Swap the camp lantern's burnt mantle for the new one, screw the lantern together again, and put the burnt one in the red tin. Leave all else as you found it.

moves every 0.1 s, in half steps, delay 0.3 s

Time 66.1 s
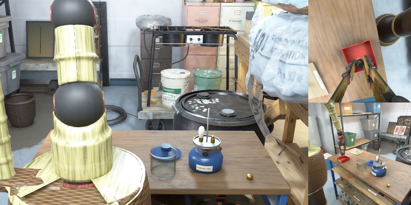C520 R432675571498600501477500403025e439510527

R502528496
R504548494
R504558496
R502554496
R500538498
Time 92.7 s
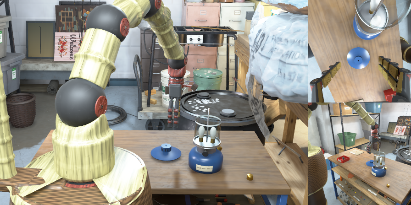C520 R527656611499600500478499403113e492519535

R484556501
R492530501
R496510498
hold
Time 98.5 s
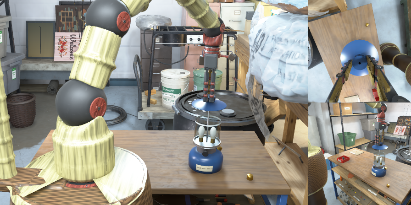C520 R561617590499600501478500403046e502500514

hold
R496496496
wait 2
R496494498
hold
R498496498
R500502498
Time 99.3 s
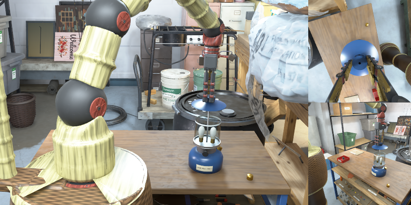C520 R560617589499600501477500403046e501500514

R500510498
R498514496
R498514496
R496512496
R496512498
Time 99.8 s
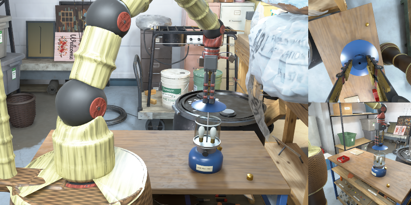C520 R561618590499600501477500403046e502500514

hold
hold
R498500498
R498492496
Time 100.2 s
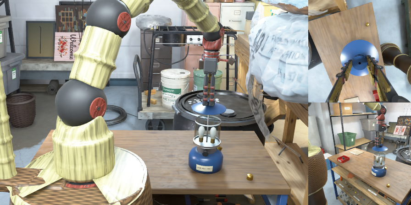C520 R561621589499600501477501403046e502501515

R498490496
R498488496
R496492496
R496498496
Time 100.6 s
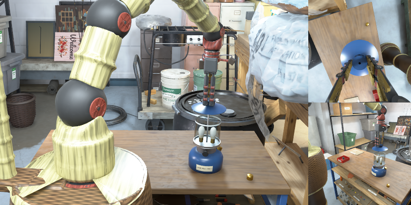C520 R561621590499600501477500403046e503502515

R496504498
R498506500
R498508500
R498510498
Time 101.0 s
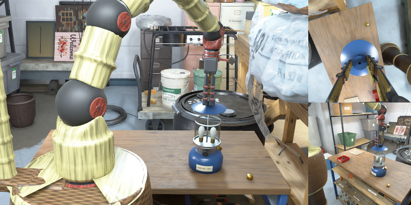C520 R561620589499600501477500403046e502501515

R498512498
hold
R496502496
hold
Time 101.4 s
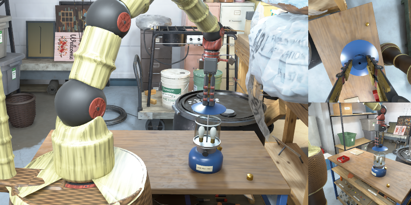C520 R561621590499600501477501403046e503502515

R494494494
R496512496
R496532496
R496544496
